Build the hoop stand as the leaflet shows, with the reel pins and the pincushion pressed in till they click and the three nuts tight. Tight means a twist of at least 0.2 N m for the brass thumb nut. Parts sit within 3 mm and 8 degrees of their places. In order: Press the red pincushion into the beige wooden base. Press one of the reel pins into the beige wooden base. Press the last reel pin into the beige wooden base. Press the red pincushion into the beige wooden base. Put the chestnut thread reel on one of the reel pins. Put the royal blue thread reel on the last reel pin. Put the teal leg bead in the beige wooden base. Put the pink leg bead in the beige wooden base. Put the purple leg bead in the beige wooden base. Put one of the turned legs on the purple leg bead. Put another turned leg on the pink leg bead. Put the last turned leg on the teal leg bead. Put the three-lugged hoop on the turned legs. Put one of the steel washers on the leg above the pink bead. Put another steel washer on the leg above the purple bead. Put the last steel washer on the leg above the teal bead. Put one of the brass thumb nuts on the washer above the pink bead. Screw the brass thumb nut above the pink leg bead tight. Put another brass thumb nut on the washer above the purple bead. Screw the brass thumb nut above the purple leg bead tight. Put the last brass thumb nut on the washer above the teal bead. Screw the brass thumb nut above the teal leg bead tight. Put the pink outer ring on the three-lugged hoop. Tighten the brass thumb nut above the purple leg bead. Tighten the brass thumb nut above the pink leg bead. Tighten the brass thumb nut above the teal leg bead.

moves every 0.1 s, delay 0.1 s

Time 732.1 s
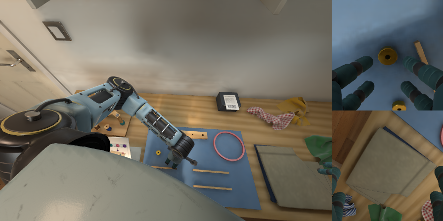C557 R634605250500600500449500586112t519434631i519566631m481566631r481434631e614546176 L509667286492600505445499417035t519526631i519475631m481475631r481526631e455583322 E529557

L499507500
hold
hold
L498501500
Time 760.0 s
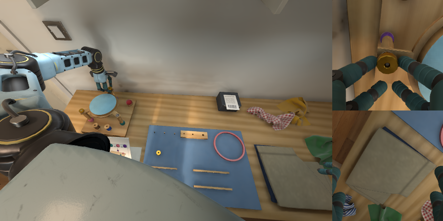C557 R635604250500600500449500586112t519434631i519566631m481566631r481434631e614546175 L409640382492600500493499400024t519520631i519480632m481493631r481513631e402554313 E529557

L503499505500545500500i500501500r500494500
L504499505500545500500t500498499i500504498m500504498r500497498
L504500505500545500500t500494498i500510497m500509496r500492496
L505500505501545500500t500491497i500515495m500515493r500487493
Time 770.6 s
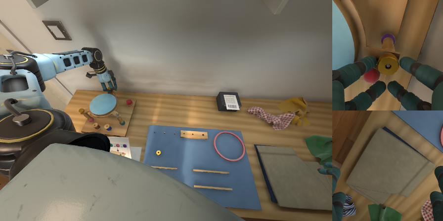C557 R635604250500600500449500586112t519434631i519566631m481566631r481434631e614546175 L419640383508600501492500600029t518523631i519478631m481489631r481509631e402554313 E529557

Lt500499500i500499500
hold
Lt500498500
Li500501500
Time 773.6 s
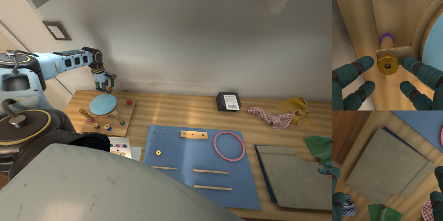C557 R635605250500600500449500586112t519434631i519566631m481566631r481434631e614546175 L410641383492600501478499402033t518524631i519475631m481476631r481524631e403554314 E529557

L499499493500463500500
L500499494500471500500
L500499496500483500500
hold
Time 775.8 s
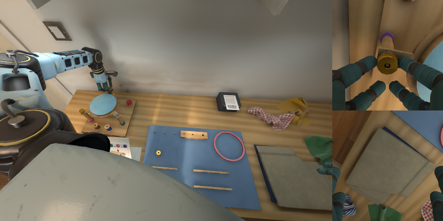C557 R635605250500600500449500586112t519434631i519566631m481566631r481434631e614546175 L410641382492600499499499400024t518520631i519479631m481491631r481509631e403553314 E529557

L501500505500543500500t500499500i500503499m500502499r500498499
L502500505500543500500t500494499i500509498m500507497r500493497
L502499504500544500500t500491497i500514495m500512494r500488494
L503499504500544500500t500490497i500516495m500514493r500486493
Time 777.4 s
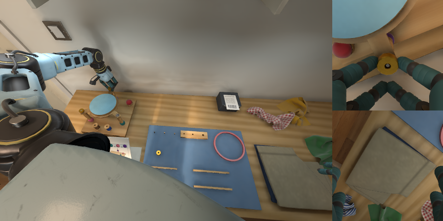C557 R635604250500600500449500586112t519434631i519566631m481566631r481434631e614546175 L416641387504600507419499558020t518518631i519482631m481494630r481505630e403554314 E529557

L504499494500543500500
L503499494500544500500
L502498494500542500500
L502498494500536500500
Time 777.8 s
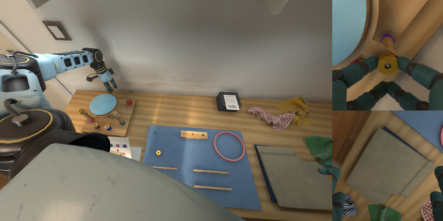C557 R635604250500600500449500586112t519434631i519566631m481566631r481434631e614546175 L418641385507600504461499592017t518516630i519483630m481496630r481504630e402554313 E529557

L501498495500528500500
L501499497500517500500
hold
L500498499
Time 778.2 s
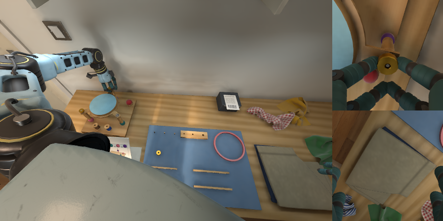C557 R635604250500600500449500586112t519434631i519566631m481566631r481434631e614546175 L419641384508600501491500600017t518516630i519483630m481496630r481504630e402554313 E529557

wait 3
Li500514495
Lt500496499i500507498m500505498r500495498
Lt500501500i500499500m500499500r500501500
Lt500502500i500498500m500498500r500502500
Lt500504500i500496500m500496500r500504500
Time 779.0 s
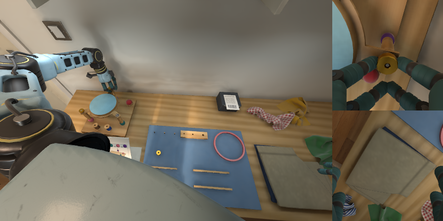C557 R635604250500600500449500586112t519434631i519566631m481566631r481434631e614546175 L419641384508600501492500600020t518517631i519482631m481494630r481505630e402554313 E529557

Lt500510500i500491499m500484500r500516500
Lt500508501i500491500m500483501r500517501
Lt500503500i500497500
Lr500507500
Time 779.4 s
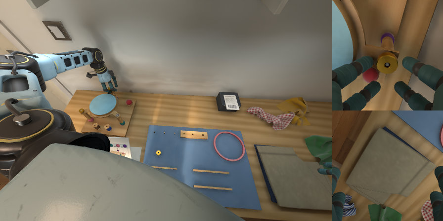C557 R635604250500600500449500586112t519434631i519566631m481566631r481434631e614546175 L419640384508600501492500600036t518526631i519474631m481480631r481519631e402554313 E529557

Li500502500m500497500
Lm500498500r500502500
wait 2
L500500500500492500500
L500500502500482500500
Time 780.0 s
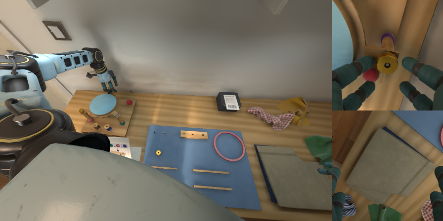C557 R635604250500600500449500586112t519434631i519566631m481566631r481434631e614546175 L419640384508600501492500600033t518525631i519475631m481476631r481524631e402554313 E529557

L499499503500471500500
L498499504500463500500e502497502
L497500504500458500500
L497500504500457500500
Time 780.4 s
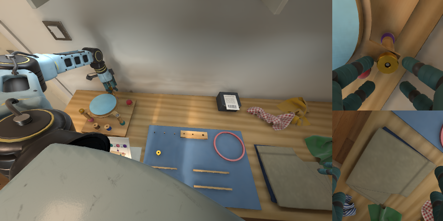C557 R635605250500600500449500586112t519434631i519566631m481566631r481434631e614546175 L418641385507600503462500592033t518525631i519475631m481476631r481524631e403554314 E529557

L496500503500457500500
L494500503501457500500
L493499502501457500500
L494499501500456500500
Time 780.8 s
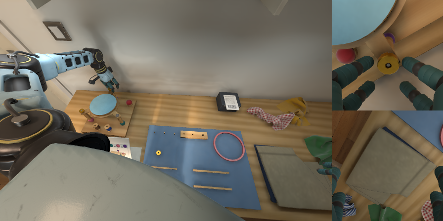C557 R635605250500600500449500586112t519434631i519566631m481566631r481434631e614546175 L416641387504600507419500559033t518525631i519475631m481475631r481524631e403554314 E529557

L494498500500456500500
L495499500500457500500
L494499499500457500500
L494500498500457500500
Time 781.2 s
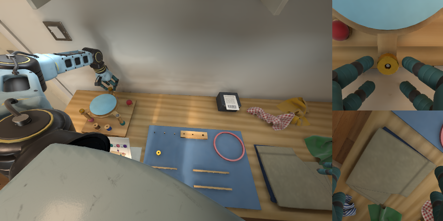C557 R635605250500600500449500586112t519434631i519566631m481566631r481434631e614546175 L414641387500600508400500508033t518525631i519475631m481475631r481524631e403554314 E529557

L494500497500456500500
L494500497500457500500e502497503
L495499496500457500500
L495498496500457500500
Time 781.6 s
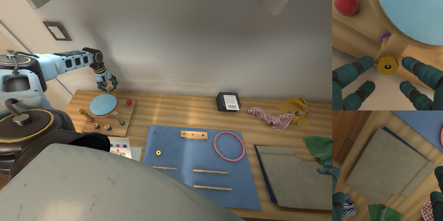C557 R635605250500600500449500586112t519434631i519566631m481566631r481434631e614546175 L412641386496600507410499456033t518525631i519475631m481475631r481524631e403554314 E529557

L495499495500456500500
L495499494500456500500
L496499493500457500500
L497499492500457500500
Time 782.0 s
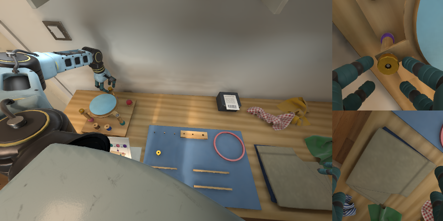C557 R635604250500600500449500586112t519434631i519566631m481566631r481434631e614546175 L410641384493600504447499415033t518525631i519475631m481475631r481524631e403553314 E529557

L499500492500457500500
L500500492500458500500
L500499494500463500500
L500499495500471500500
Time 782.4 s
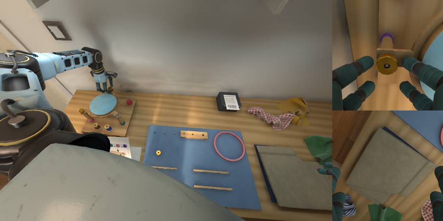C557 R635604250500600500449500586112t519434631i519566631m481566631r481434631e614546175 L410641382492600500498499400033t518525631i519475631m481475631r481524631e403553314 E529557

L500499497500482500500
hold
hold
hold
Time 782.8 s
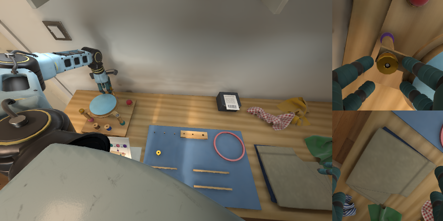C557 R635604250500600500449500586112t519434631i519566631m481566631r481434631e614546175 L410641380493600497525499403033t518525631i519475631m481475631r481524631e403553314 E529557

Lt500496500i500504500m500505500r500495500
hold
Lt500496500i500504500m500505500r500495500
Lt500496500i500504500m500505500r500495500
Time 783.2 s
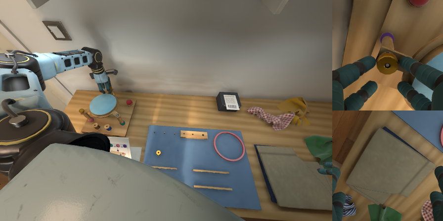C557 R635604250500600500449500586112t519434631i519566631m481566631r481434631e614546175 L410641380493600497525499403027t518522631i519478631m481479631r481520631e403553314 E529557

Lt500496500i500504500m500505500r500495500
Lt500496500i500504500m500505500r500495500
L500499499500502500500t500501500i500499500m500505500r500495500
L500499500500509500500m500505500r500495500
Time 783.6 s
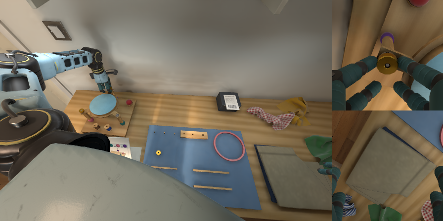C557 R635604250500600500449500586112t519434631i519566631m481566631r481434631e614546175 L410641380493600497524499403022t518519631i519480631m481485631r481515631e403553314 E529557

L500500501500517500500m500505500r500495500
L500500503500528500500m500505500r500495500
L500500504500537500500m500505500r500495500
L500499505500542500500m500505500r500495500e502498502
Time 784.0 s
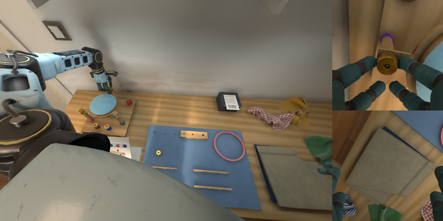C557 R635604250500600500449500586112t519434631i519566631m481566631r481434631e614546175 L410641382492600499500499400025t518520631i519479631m481491631r481509631e403554314 E529557

L501499506500543500500i500501500m500501500r500499500
L502499506501543500500t500496499i500507498m500506497r500495497
L503500505501543500500t500492497i500513496m500511494r500489494
L503499504500543500500t500490497i500515495m500514493r500486493
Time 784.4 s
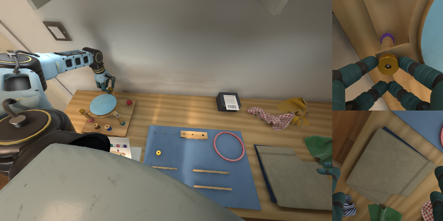C557 R635605250500600500449500586112t519434631i519566631m481566631r481434631e614546175 L410641384493600504449499414022t518519631i519481631m481494631r481506630e403554314 E529557

L504499504500543500500
L504499503500544500500r500488494
L505499502500544500500m500512494
L506499501500543500500
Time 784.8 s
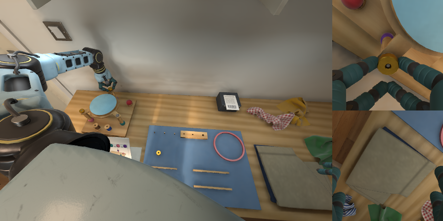C557 R635605250500600500449500586112t519434631i519566631m481566631r481434631e614546175 L411641386496600507411499454020t518518630i519482630m481494630r481506630e403554314 E529557

L506499501500543500500
L506499500500543500500
L507499499500544500500
L507499498500544500500e501498502
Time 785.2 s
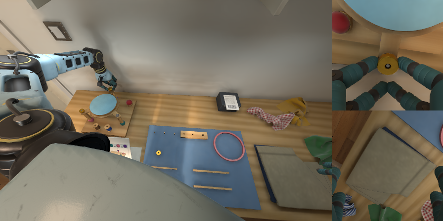C557 R635605250500600500449500586112t519434631i519566631m481566631r481434631e614546175 L414641387500600508400499506020t518518630i519482630m481494630r481506630e403555314 E529557

L506499498500544499500
L505499497500543499500
L505499496500543500500
L504499495500543500500
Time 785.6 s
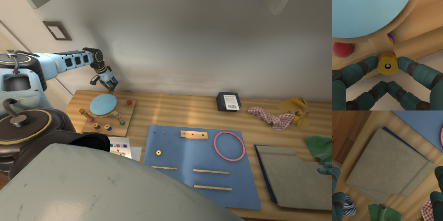C557 R635605250500600500449500586112t519434631i519566631m481566631r481434631e614546176 L416641387504600506418500557020t518518630i519482630m481494630r481506630e403554314 E529557

L504499495500544500500
L504499494500544500500
L503499493501542500500
L502499494501537500500
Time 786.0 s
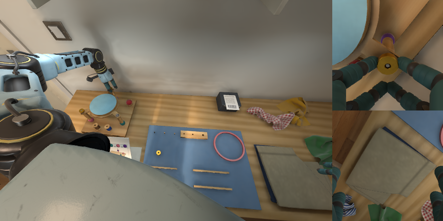C557 R635605250500600500449500586112t519434631i519566631m481566631r481434631e614546176 L418641385507600503459500591020t518518630i519482631m481494630r481506630e403554314 E529557

L502499495500529500500
L501498496500517500500
L501499497500508500500
hold
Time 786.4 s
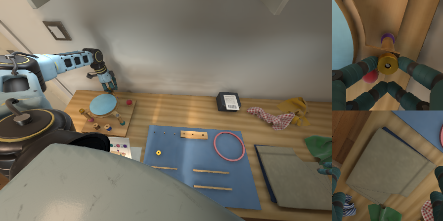C557 R635605250500600500449500586112t519434631i519566631m481566631r481434631e614546175 L419641384508600501491499600020t518518630i519482631m481494630r481506630e403554313 E529557

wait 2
Lt500496499i500507498m500506497r500494497
Lt500499500i500499500m500501500r500501500
Lt500502500i500498500m500498500r500502500
L500499499t500504500i500496500m500496500r500504500
Lt500508500i500492500m500486500r500513500
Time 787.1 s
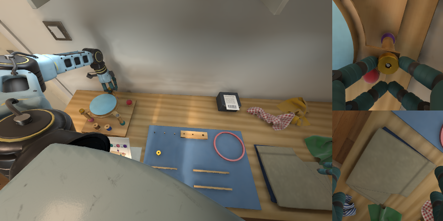C557 R635605250500600500449500586112t519434631i519566631m481566631r481434631e614546175 L419641383508600501492499600024t518520631i519480631m481493630r481508630e402554313 E529557

Lt500508500i500494500m500484500r500515500
Lt500502500i500498500r500513500
Lt500498500m500493500
L500499499
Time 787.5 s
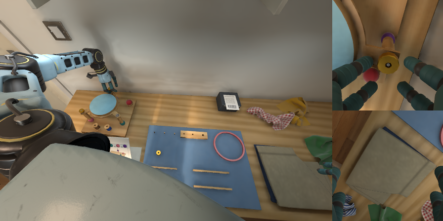C557 R635605250500600500449500586112t519434631i519566631m481566631r481434631e614546175 L419641383508600501492499600036t518527631i519475631m481478631r481522630e402554313 E529557

hold
hold
L499499500500491500500
L499500502500481500500
L498500504500469500500
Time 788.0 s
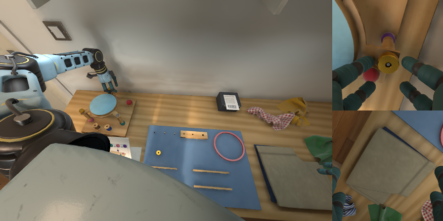C557 R635605250500600500449500586112t519434631i519566631m481566631r481434631e614546175 L419641384508600501489499599033t518525631i519475631m481476631r481524630e402554313 E529557

L497500506500461500500e503498503
L496499506500456500500
L496499505500454500500
L495499504500454500500
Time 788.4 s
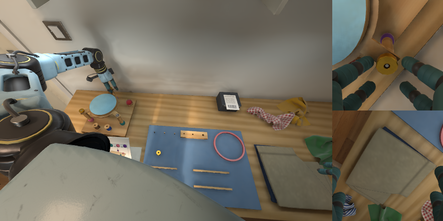C557 R635604250500600500449500586112t519434631i519566631m481566631r481434631e614546175 L418641386506600504447500585033t518525631i519475631m481476631r481524630e403554314 E529557

L494500503500454500500
L494499502501454500500
L494499502501454500500
L493499501500454500500
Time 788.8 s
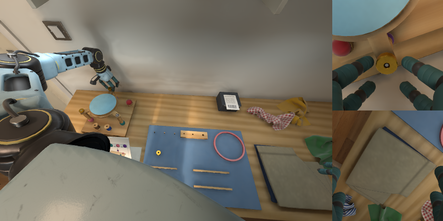C557 R635604250500600500449500586112t519434631i519566631m481566631r481434631e614546175 L415641387503600507409500542033t518525631i519475631m481476631r481524630e403554314 E529557

L493499500500454500500
L493499499500454500500
L493500498500454500500e502497502
L494500496500454500500
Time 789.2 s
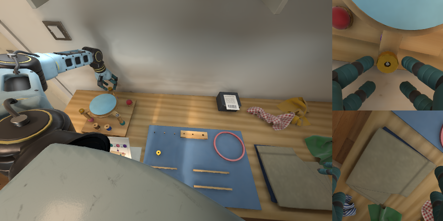C557 R635604250500600500449500586112t519434631i519566631m481566631r481434631e614546175 L413641387498600508401499486033t518525631i519476631m481476631r481524630e403554314 E529557

L494499495500454500500
L494499494500454500500
L495498493500454500500
L496498493500454500500
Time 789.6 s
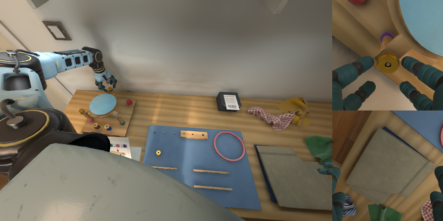C557 R635604250500600500449500586112t519434631i519566631m481566631r481434631e614546175 L410641386494600505425499434033t518525631i519476631m481476631r481524630e403553314 E529557

L497499493500454500500
L498499493500454500500
L499500493500455500500
L500500494500461500500
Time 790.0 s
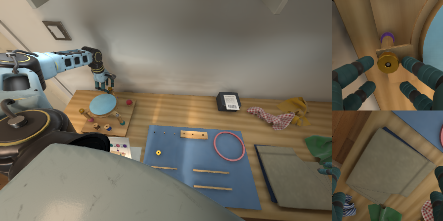C557 R635604250500600500449500586112t519434631i519566631m481566631r481434631e614546175 L409641383492600501473499404033t518525631i519476631m481476631r481524630e403553314 E529557

L500500495500470500500
L500499496500482500500
hold
hold
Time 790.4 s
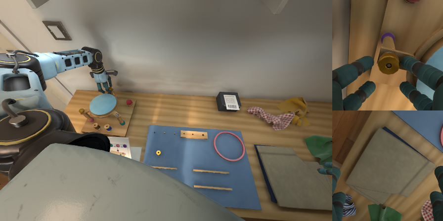C557 R635604250500600500449500586112t519434631i519566631m481566631r481434631e614546175 L410641381492600498513499401033t518525631i519476631m481476631r481524630e403554314 E529557

hold
hold
Lt500496499i500506499m500505499r500495499
L500499498t500496500i500504500m500504500r500497500
Lt500496501i500504501r500497501
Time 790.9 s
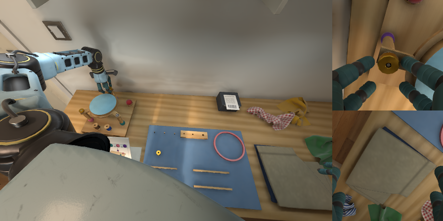C557 R635604250500600500449500586112t519434631i519566631m481566631r481434631e614546175 L410641381492600498515499401028t518523630i519478630m481478630r481522630e403554314 E529557

Lt500496501i500503501m500503501r500497501
Lt500495500i500504500m500503501r500497501
Lt500494500i500505500m500504501r500496501
Lt500499500i500501500m500505500r500495500
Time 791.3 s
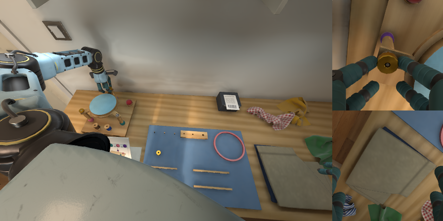C557 R635604250500600500449500586112t519434631i519566631m481566631r481434631e614546175 L410641381492600498515499401022t518519632i519481631m481482631r481519631e403553314 E529557

L500500500500501500500m500506500r500494500
L500500501500508500500t500500499m500506500r500494500
L500500502500518500500m500505500r500494500
L500499503500530500500m500506500r500494500
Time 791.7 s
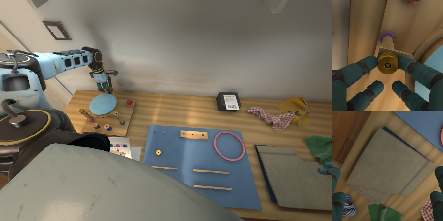C557 R635604250500600500449500586112t519434631i519566631m481566631r481434631e614546176 L410641381492600498509499400023t518519632i519480632m481488631r481513631e403554314 E529557

L500499504500539500500m500506500r500494500e501497501
L501499504501544500500m500506500r500494500
L503498505501546500500t500496499i500507498m500503498r500496498
L503499505500546500500t500493497i500512496m500508495r500492495
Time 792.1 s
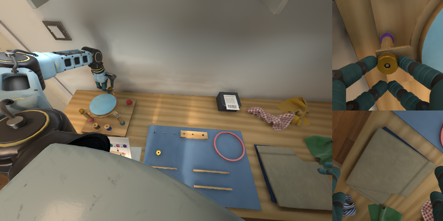C557 R635604250500600500449500586112t519434631i519566631m481566631r481434631e614546175 L410641383493600503462500407023t519519631i519480632m481493632r481507632e403553314 E529557

L504500504500546500500t500489496i500517493m500513492r500487492
L505500504500546500500
L506500503500546500500i500516494m500512494
L506500502500546500500
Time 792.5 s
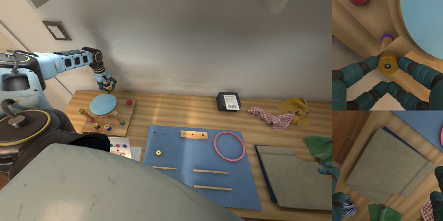C557 R635604250500600500449500586112t519434631i519566631m481566631r481434631e614546175 L411641386495600506418499443019t519518631i519482631m481495630r481506630e403553314 E529557

L507499502500546500500
L507499501500546500500
L508500500500546500500
L508500499501546500500
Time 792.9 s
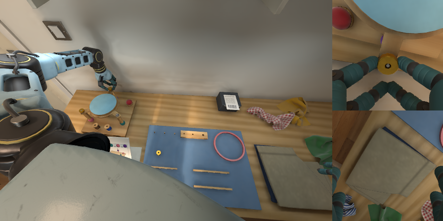C557 R635604250500600500449500586112t519434631i519566631m481566631r481434631e614546175 L414641387499600507400499497019t519518631i519482631m481495630r481506630e403554314 E529557

L508499498501546500500e500498501
L507499497500546500500e501497501
L507499497500546500500
L506500496500546500500
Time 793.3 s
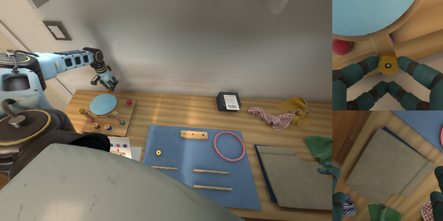C557 R635604250501600500449500586112t519434631i519566631m481566631r481434631e614546176 L416641387503600507415499553019t519518631i519483631m481495630r481506630e403554314 E529557

L505500496500546499500
L504499495500546499500
L503499495500545500500
L503499495500539500500
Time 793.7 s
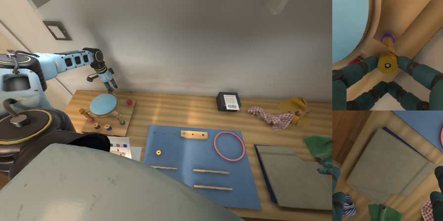C557 R635605250500600500449500586112t519434631i519566631m481566631r481434631e614546176 L418641386507600504457500590019t519518631i519482631m481495630r481506630e403554314 E529557

L502499495500531500500
L501499497500519500500
hold
hold
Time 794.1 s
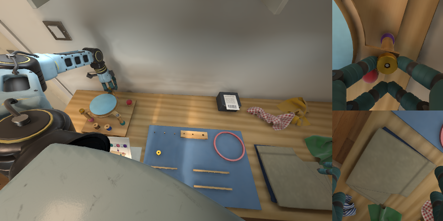C557 R635604250500600500449500586112t519434631i519566631m481566631r481434631e614546176 L419641384508600501491500600019t519517630i519482631m481495630r481506630e403554314 E529557

hold
Lt500493498i500512496m500509496r500491496
Lt500498500i500504499m500503499r500497499
Lt500501500i500499500m500499500r500501500
Lt500503500i500497500m500497500r500503500
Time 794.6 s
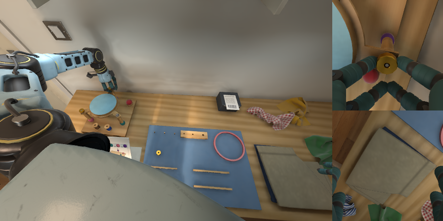C557 R635604250500600500449500586112t519434631i519566631m481566631r481434631e614546176 L419641384508600501492500600021t519518631i519480631m481494630r481506630e403554314 E529557

Lt500505500i500496500m500495500r500505500
Lt500509500i500492499m500484500r500515500
Lt500505500i500494499r500515500
Lt500501500i500499499m500488500r500512500
